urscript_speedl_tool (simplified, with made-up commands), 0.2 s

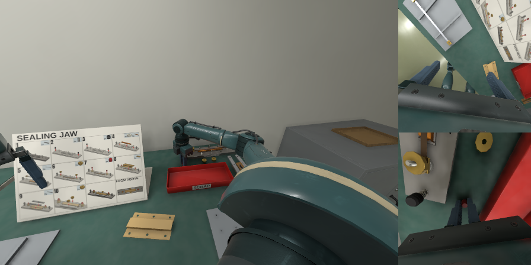R -81 467 547, 1 100 0, 64 -1 -77, 14. L -378 227 156, 0 100 0, 63 0 78, 110. Base. Head -51 28. Camera 1314, 0 47 88, 100 0 0

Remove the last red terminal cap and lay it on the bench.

right: speedl(in_tool([-0.002, 0.000, 0.009, -0.01, 0.01, 0.04]), a=5)
right: rq_move(239)
left: speedl(in_tool([0.000, 0.000, 0.000, 0.00, 0.00, 0.00]), a=5)
left: rq_move(0)
set_base([0.000, 0.000, 0.00])
set_head([0.00, 0.00])
